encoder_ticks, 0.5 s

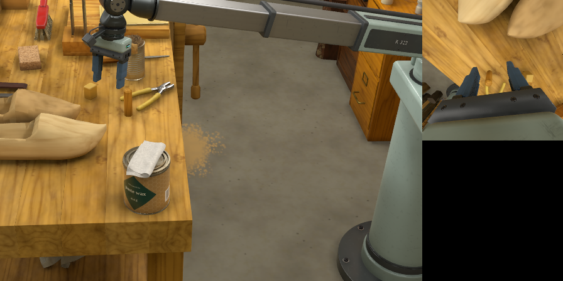R joints -14 103 281 304 5 -96 134, 1094 284 136, 9 11 -99, 87 -49 3, 59. Camera 1031 1923 1074, -11 -82 -57, -99 10 5
1886,3224,281,304,2103,950,3576,59

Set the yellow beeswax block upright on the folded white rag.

1955,3205,284,306,2116,965,3588,59
